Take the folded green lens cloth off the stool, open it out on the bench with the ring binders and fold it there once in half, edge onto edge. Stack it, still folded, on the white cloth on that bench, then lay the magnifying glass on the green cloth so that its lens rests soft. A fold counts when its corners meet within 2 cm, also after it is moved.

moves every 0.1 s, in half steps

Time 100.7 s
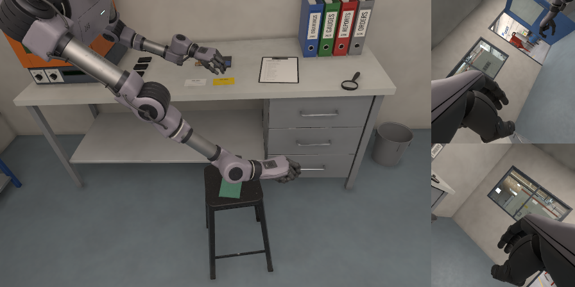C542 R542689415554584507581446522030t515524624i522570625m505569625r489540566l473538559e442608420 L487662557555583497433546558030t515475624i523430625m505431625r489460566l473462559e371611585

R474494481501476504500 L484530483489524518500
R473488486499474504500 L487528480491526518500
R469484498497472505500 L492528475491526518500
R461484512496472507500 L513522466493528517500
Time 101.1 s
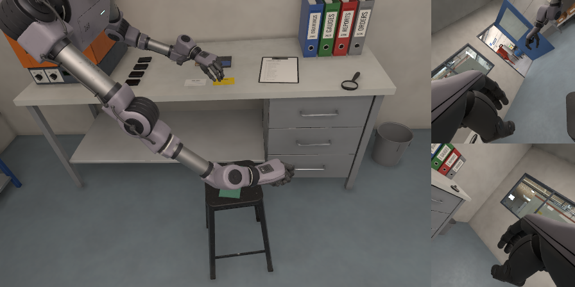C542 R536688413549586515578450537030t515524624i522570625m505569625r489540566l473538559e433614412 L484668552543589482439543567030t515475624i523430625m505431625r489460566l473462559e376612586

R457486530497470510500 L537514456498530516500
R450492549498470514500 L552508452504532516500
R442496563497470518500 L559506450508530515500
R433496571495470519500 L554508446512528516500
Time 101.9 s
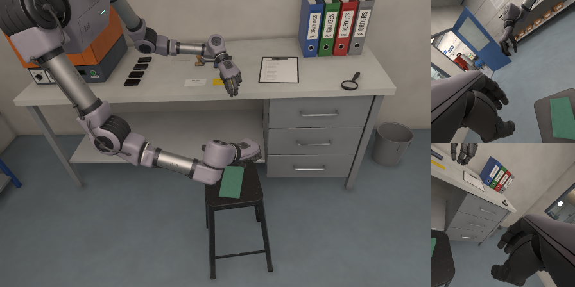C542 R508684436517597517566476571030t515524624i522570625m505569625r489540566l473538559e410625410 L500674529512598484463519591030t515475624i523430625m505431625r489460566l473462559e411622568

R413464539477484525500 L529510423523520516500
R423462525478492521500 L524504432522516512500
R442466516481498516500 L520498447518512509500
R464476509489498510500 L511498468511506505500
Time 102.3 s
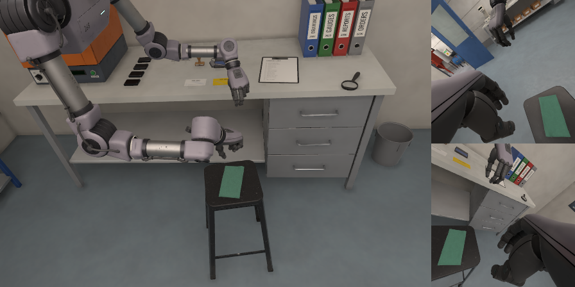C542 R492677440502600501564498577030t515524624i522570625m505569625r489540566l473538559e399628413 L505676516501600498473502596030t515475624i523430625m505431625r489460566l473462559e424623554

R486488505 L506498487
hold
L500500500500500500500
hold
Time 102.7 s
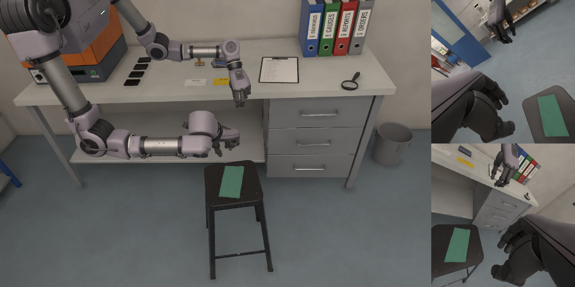C542 R490676441500600500563500578030t515524624i522570625m505569625r489540566l473538559e398628413 L505676514500600500474500597030t515475624i523430625m505431625r489460566l473462559e425623552

L500500500
hold
B500501501
B501507506
B503515512
B504517513
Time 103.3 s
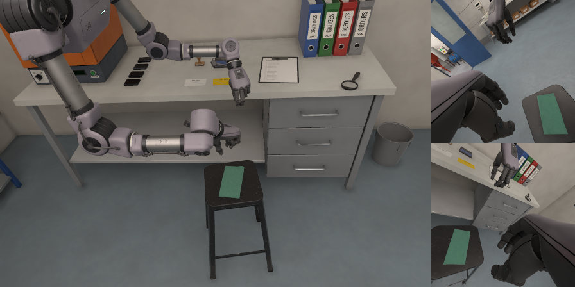C542 R491676445500600500562500579030t515524624i522570625m505569625r489540566l473538559e400628416 L505676518500600500473500596030t515475624i523430625m505431625r489460566l473462559e425623555

hold
hold
hold
hold
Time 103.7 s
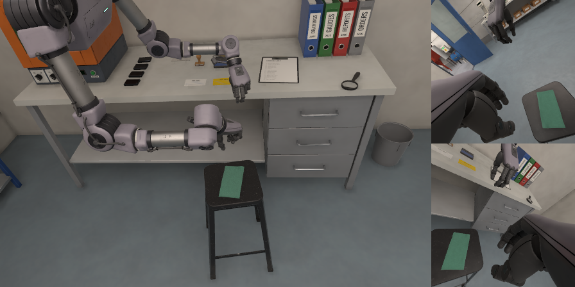C542 R492676449500600500561500580030t515524624i522570625m505569625r489540566l473538559e402628419 L506676523500600500471500596030t515475624i523430625m505431625r489460566l473462559e425623558

hold
hold
hold
hold
R500502500 L500502500
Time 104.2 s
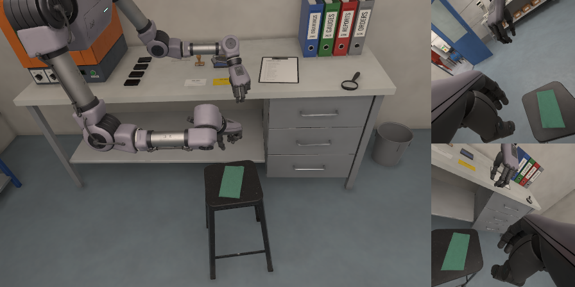C542 R492676449500600500561500580030t515524624i522570625m505569625r489540566l473538559e402628418 L506676523500600500471500596030t515475624i523430625m505431625r489460566l473462559e425623558

R500510500e500510500 L500510500e500510500
R500520500e500520500 L500520500e500520500
R500530500e500532500 L500530500e500532500
R500536500e500538500 L500536500e500538500
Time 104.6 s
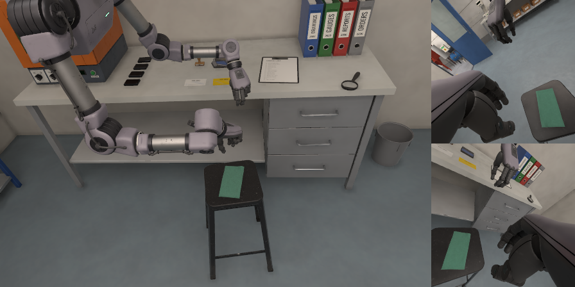C542 R492681449500600500561500580030t515524624i522570625m505569625r489540566l473538559e402632419 L506681523500600500471500596030t515475624i523430625m505431625r489460566l473462559e425626558

R500546500e500544500 L500546500e500544500
R500552500e499544502 L500552500e501544498
R500552500e499544502 L500554500e501544498
R500544500e500542500 L500544500e500542500
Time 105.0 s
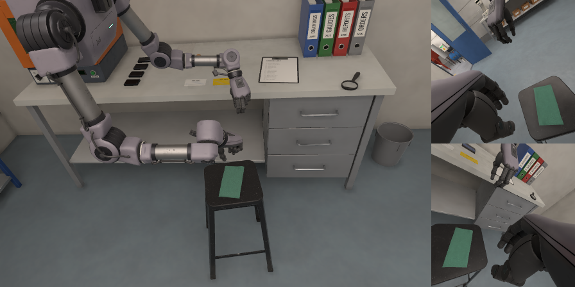C542 R492691449500600500561500580030t515524624i522570625m505569625r489540566l473538559e402641419 L506691523500600500471500596030t515475624i523430625m505431625r489460566l473462559e425635558

R500540500e500542500 L500540500e500542500
R500542500e500542500 L500542500e500542500
R500544500e500542500 L500544500e500542500
R500542500e500542500 L500540500e500542500
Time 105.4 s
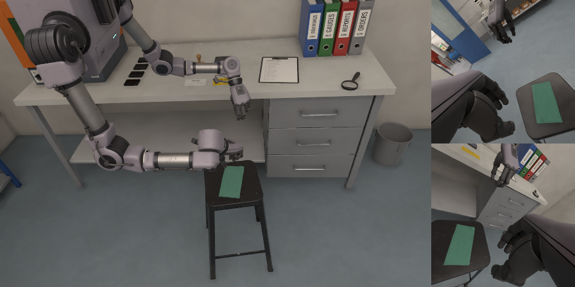C542 R492700449500600500561500580030t515524624i522570625m505569625r489540566l473538559e402650419 L506700523500600500471500596030t515475624i523430625m505431625r489460566l473462559e425644558

R500542500e500542500 L500542500e500542500
R500540500e500542500 L500542500e500542500
R500542500e500542500 L500542500e500542500
R500542500e500544500 L500540500e500544500
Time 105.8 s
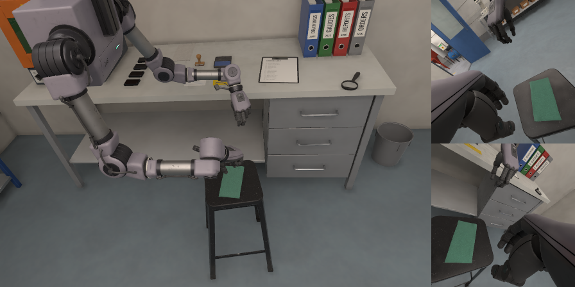C542 R492709449500600500561500580030t515524624i522570625m505569625r489540566l473538559e402659419 L506709523500600500471500596030t515475624i523430625m505431625r489460566l473462559e425653558

R500542500e500544500 L500542500e500544500
R500544500e500544500 L500544500e500544500
R500544500e500544500 L500544500e500544500
R500542500e500544500 L500542500e500544500
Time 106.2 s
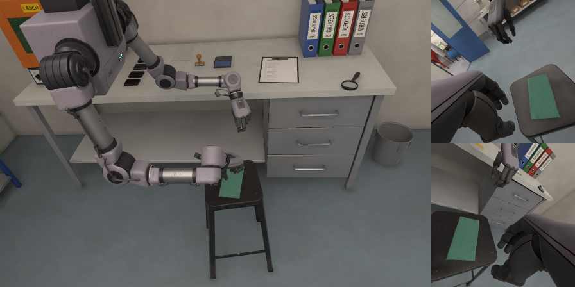C542 R492718449500600500561500580030t515524624i522570625m505569625r489540566l473538559e402668419 L506718523500600500471500596030t515475624i523430625m505431625r489460566l473462559e425663558

R500544500e500544500 L500544500e500544500
R500544500e500544500 L500544500e500544500
R500542500e500544500 L500542500e500544500
R500544500e500544500 L500544500e500544500
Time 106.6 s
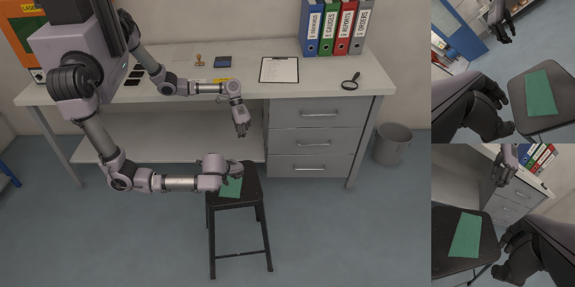C542 R492728449500600500561500580030t515524624i522570625m505569625r489540566l473538559e402677419 L506727523500600500471500596030t515475624i523430625m505431625r489460566l473462559e425672558

R500546500e500544500 L500546500e500544500
R500542500e500544500 L500542500e500544500
R500534500e500544500 L500534500e499544502
R500526500e501540498 L500526500e499540502
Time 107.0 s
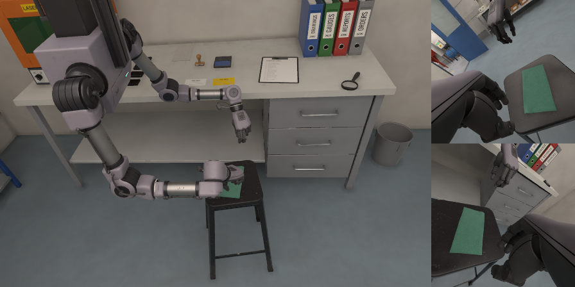C542 R492736449500600500561500580030t515524624i522570625m505569625r489540566l473538559e402687419 L506736523500600500471500596030t515475624i523430625m505431625r489460566l473462559e425681558

R500518500e501526498 L500518500e499526502
L500508500
hold
hold
hold
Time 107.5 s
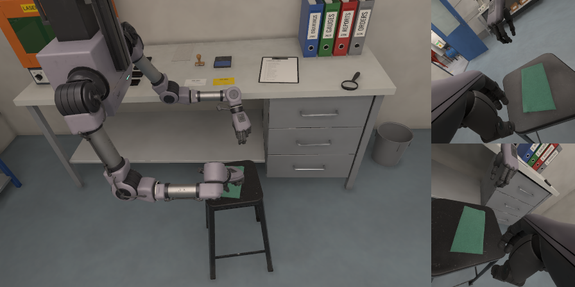C542 R492737449500600500561500580030t515524624i522570625m505569625r489540566l473538559e402690418 L506737523500600500471500596030t515475624i523430625m505431625r489460566l473462559e425684558

R491516512500492500500t500498500i500502500m500502500 L488516493500508500500t500502500i500499500m500498500
R483534526500484500500t500496500i500504500m500504500 L476532483502516501500t500505500i500496500m500495500
R472550542498478501500t500496500m500504500 L462548473502524501500m500496500
R466560549498472501500 L455556467502530501500
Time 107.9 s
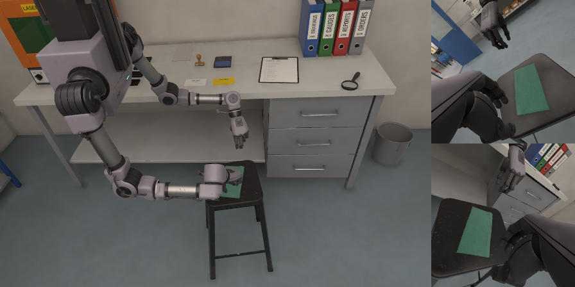C542 R489743454500600499552501585037t515521624i523573625m505573625r489540566l473538559e401690423 L501743520500600501482499598037t515479624i523427625m505427625r489460566l473462559e424685555

R463566554498468501500i500501500 L449562466502532501500
R462568556498468501500 L448566463502532501500
R465572553498470501500 L449572466502532501500
R472572542498476499500 L458572470502528501500
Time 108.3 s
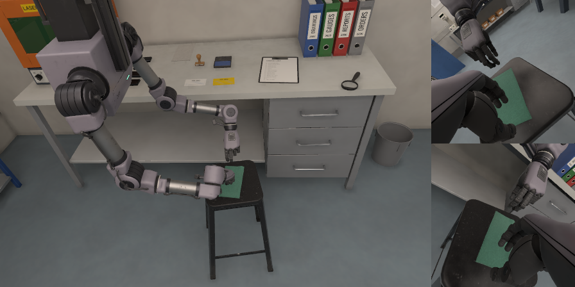C542 R481758465499600498532503595039t515520624i523574625m505574625r489540566l473538559e402691431 L491757512500600502505498600038t515480624i523426625m505426625r489460566l473462559e422687549

R486564521500488500500 L477564484502516501500
R494556507500496500500 L492558492500506500500
R500540500 L500544500
R500532500 L500534500
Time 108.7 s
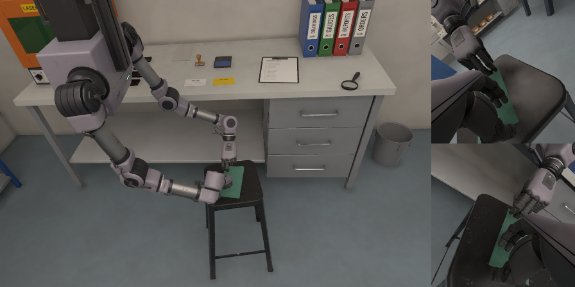C542 R479770468499600497526503596039t515520624i523574625m505574625r489540566l473538559e405690433 L488769510500600503513497599038t515480624i523426625m505426625r489460566l473462559e426686546

R500522500500500500500 L500522500
R500516500 L500516500
R499512498 L499512502
Ri500502501
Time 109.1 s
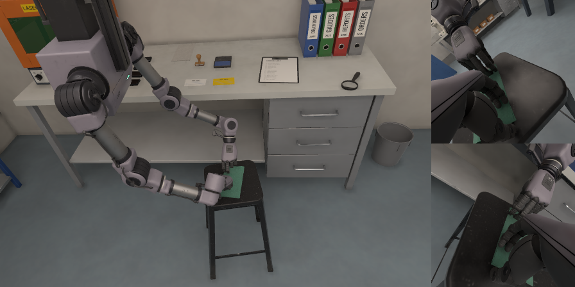C542 R480772469499600498526502597037t515520624i523572624m505572624r489540566l473538559e407689433 L488772510500600502512498599037t515480624i523428625m505428624r489460566l473462559e428685546

Rm500502501 Li500498501m500498501
Ri500503501
Rt500502500i500501501m500500501 Lt500497500i500499501m500500501
R498508499t500506500i500497501m500497501 L498506499t500494500i500503501m500503501
R499504502m500496501 L499502498
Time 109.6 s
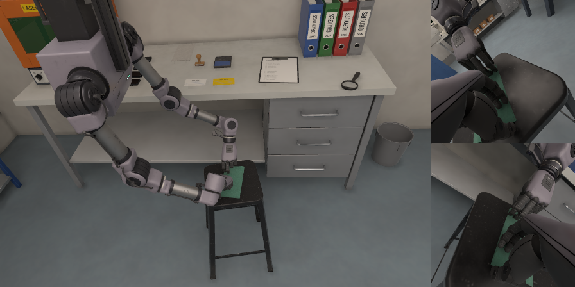C542 R480772469500600499526501597032t515524624i523570625m505570625r489540566l473538559e407690433 L488772509500600501513499599032t515476624i523429625m505429625r489460566l473462559e428685546

R499504502496500501500t500505500i500496500m500496500 L497502495t500495500i500504500m500504500
R499504502t500505500i500495500m500495500 L497504495504500499500t500496500i500505500m500505500
R499504504496500501500t500504500m500495500 L500504494t500496500i500505500m500505500
R499504504t500504500i500496500m500495500 L500504494504498499500t500496500m500504500
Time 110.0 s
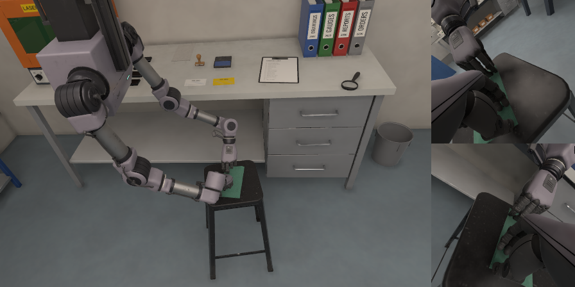C542 R480772470499600497526503597021t515529624i522565625m505565625r489540566l473538559e407690434 L488772508500600503513497599021t515471624i522435625m505435625r489460566l473462559e427685545

R501506504t500504500i500495500m500495500 L499504496t500496500i500504500m500505500
R501506504496500501500t500504500m500495500 L497504495504500499500t500496500i500504500m500504500
R501504504t500505500i500496500m500495500 L499504496504500499500t500496500i500504500m500504500
R499504504496500501500t500505500i500496500m500495500 L499504496504500499500t500496500i500504500m500505500
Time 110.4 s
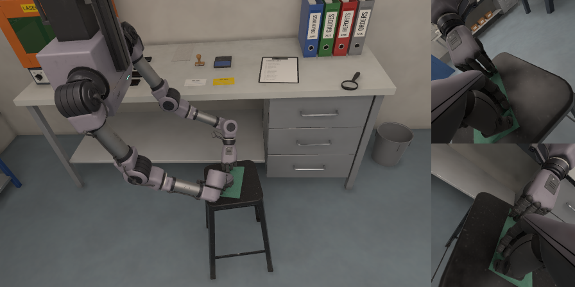C542 R481772472499600496526505597010t515534625i522560625m505559625r489540566l473538559e408689435 L488772507500600505512495599012t515466624i522440625m505440625r489460566l473462559e426685543

R499504504t500505500m500495500 L497502495t500496500i500503500
R501504504t500505500i500497501m500495500 L497502495t500496500i500503500m500504500
R501504504498502501500t500505500i500497501m500495500 L497502495t500495500i500503500m500505500
R501502504t500506500i500496501m500495500 L499502496t500495500i500503501m500505500
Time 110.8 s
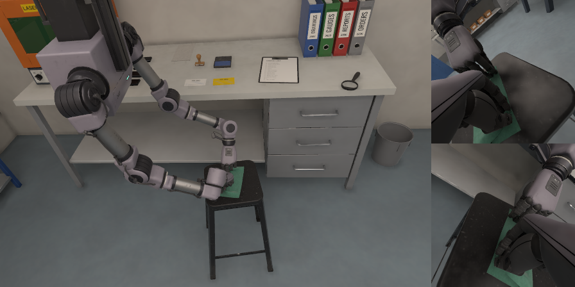C542 R481772473498600494526506596000t515539625i521554625m505553626r489540566l473538559e408689436 L487772505501600506512494599002t515462625i521444625m505445625r489460566l473462559e426686543

Rt500507499i500495500m500495500 L499502496t500495500i500503501m500505500
R499504504t500507499i499494499m500494499 L498502493t500494500i500504501m500505500
Rt500505498i500496499m500498499 Lt500492499i500505500m500505500
Rt502520494i499491497m500492496r500500499l500500499 Lt500496499i499506499m500506500
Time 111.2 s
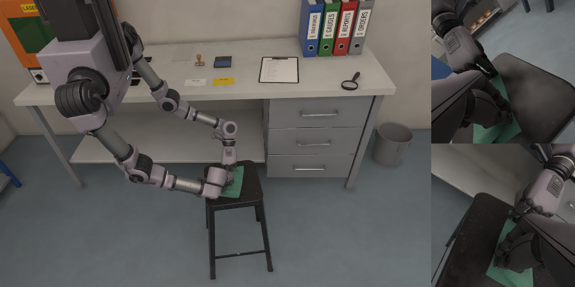C542 R481771474498600494526506596000t515537626i521552626m505550626r489540566l473538559e409689437 L487771504501600506512494599000t515462626i521447626m505449627r489460566l473462559e426686542

R498504499t504532486i499485494m500487492r500500497l500500497 L498504501t501481494i499510497m500508496r500500499l500500499
R500502500t505541480i498481491m500483489 L498502501t503468487i499516494m500513492r500500497l500500497
R502492499502500499500r500500497l500500498 L501492502498500499500t505458479i498521490m500517488
R505480497507500498500r500500497l500500498 L506478502496500501500m500517489r500500497l500500498
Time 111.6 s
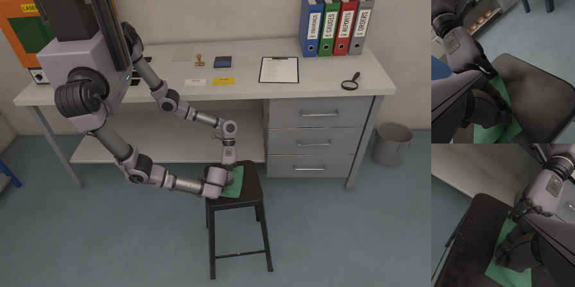C542 R482770474499600495526505596000t513540625i521551626m505550626r489540562l473538556e408689437 L488770504501600505513495599000t514462626i521449626m505451625r489460563l473462557e426686542

R507468496509500498500l500500498 L510468501491500502500r500500497l500500498
R509466496509500498500r500500497l500500498 L510468501491500502500l500500498
R507478498l500501498 L508478502494500500500r500500497l500500498
Rr500501497l500501498 Ll500499498
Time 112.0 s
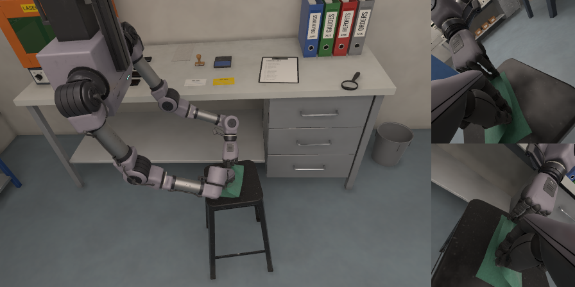C542 R483765473500600500526500597000t513540625i521551626m505550626r489540559l473538554e407689436 L489765504500600500512500599000t514462626i521449626m505451625r489460560l473462554e425686543

R500500500l500501498 L498500499r500499497l500499498
Rr500501498l500501498 Lr500499497l500499498
Rr500501498 Ll500499498
Rl500501499 Lr500499498
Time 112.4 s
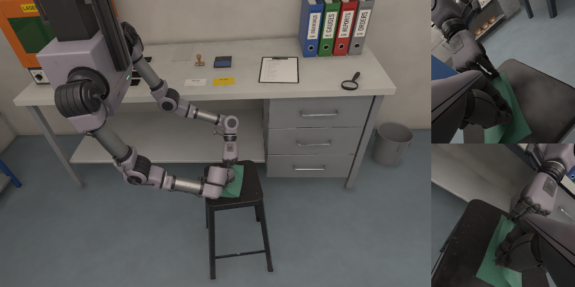C542 R483765473500600500526500597000t513540625i521551626m505550626r488542556l472539552e407689436 L489765504500600500512500599000t514462626i521449626m505451625r488459557l472461552e425686543

R509492498r500501499l500501499 L509492498l500499499
R524476494r500501500 L526474495r500498499l500499499
R542456489r500501500 L545454493
R554442485 L558440491
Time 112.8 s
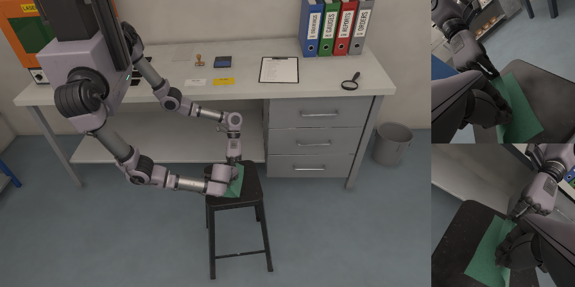C542 R489759472500600500526500597000t513540625i521552626m505550626r488543556l472540551e410689435 L495758503500600500512500599000t514462626i521449626m505451625r488457555l472460551e429684543

R556432486 L558430491
R549426488 L550422493
R537422491 L537416493
R526416495 L524410496500498500500
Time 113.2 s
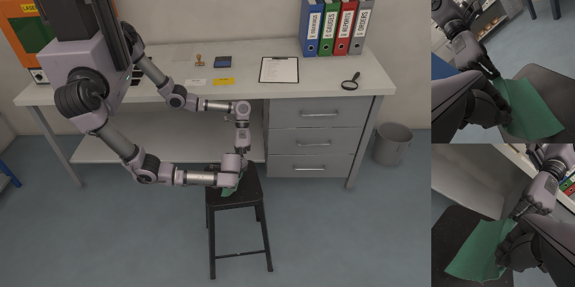C542 R498742469500600500526500596000t513540625i521552626m505550626r488543556l472540551e417686433 L505741501500600500512500599000t514462626i521449626m505451625r488457555l472460551e436681542

R511414497500502500500 L509412498499496502500
R496414501500504500500 L491412502499494502500
R481414503500504500500 L474412503500494500500
R468420504499504502500 L458420503502494501500
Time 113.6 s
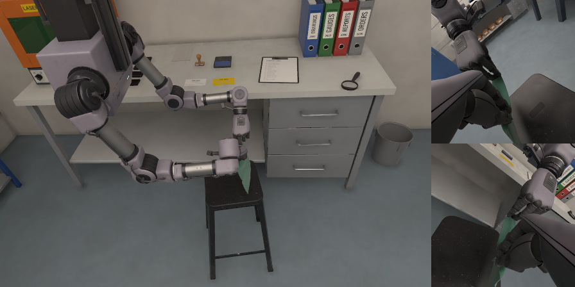C542 R497724469501600500529500596000t513540625i521552626m505550626r488543556l472540551e416687434 L503722502501600500508500600000t514462626i521449626m505451625r488457555l472460551e433682543

R454426500 L444430501499492502500
R441434497 L432440498499490502500
R429444495500498500500 L422450496499490502500
R423454494500496500500 L415458492499490502500
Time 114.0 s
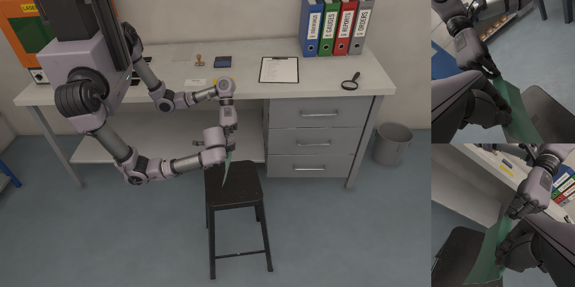C542 R484710469501600500529500596000t513540625i521552626m505550626r488543556l472540551e408689435 L488710501500600500501500600000t514462626i521449626m505451625r488457555l472460551e422687544

R422458491501494502500 L413460491499490502500
R420460491501494502500m500483490 L415460494499488502500
R422460491499494502500 L417462494500488500500
R423462492499494502500 L419464495500490500500
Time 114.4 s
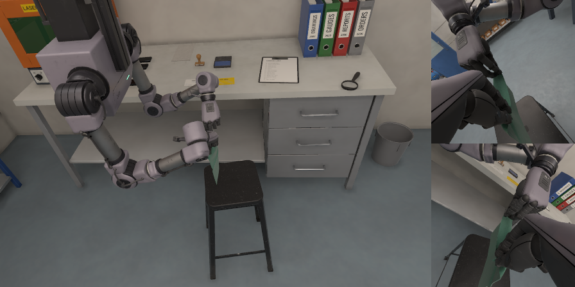C542 R467702467501600500525500597000t513540625i521551626m505550626r488543556l472540551e398691433 L470701500501600500493500600000t514462626i521449626m505451625r488457555l472460551e407691542

R431464494499494502500 L427466495499492502500
R446472494 L441474495499494502500
R466482497 L464482496499494502500
R484492498499498502500 L482492497
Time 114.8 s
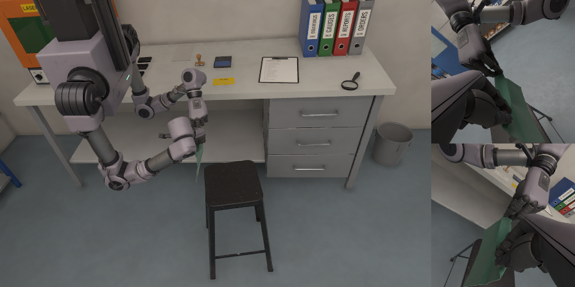C542 R457696466500600500523500597000t513540625i521551626m505550626r488543556l472540551e391692432 L459696499500600499488501599000t514461626i521449626m505451625r488457555l472460551e397692540

hold
hold
hold
L499500502
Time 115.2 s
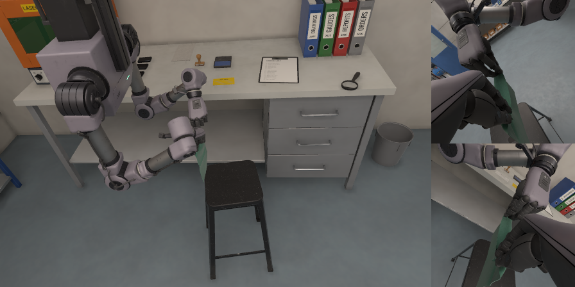C542 R457696466500600500522500598000t513540625i521551626m505550626r488543556l472540551e391692432 L459696499500600499488500599000t514461626i521449626m505451625r488457555l472460551e397692540

hold
R500496500 L502496501
R500486500e499488498 L500488500e501488496
R500474500e499472498 L500474500e499472498
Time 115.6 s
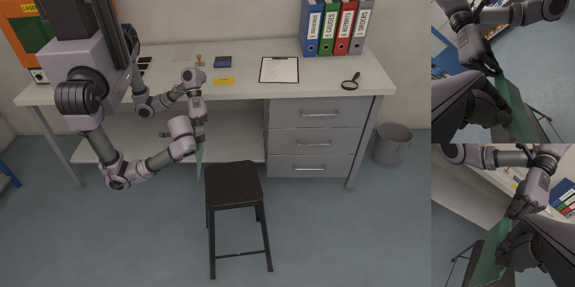C542 R457694466500600500522500597000t513540625i521551626m505550626r488543556l472540551e391691432 L459694499500600500488500599000t514461626i521449626m505451625r488457555l472460551e397691540

R500460500e499460498 L500460500e501460498
R500450500e504458499 L500448500e505456497
R500446500e506456500 L500444500e507456498
R502452501e502456499 L502452501e504456499
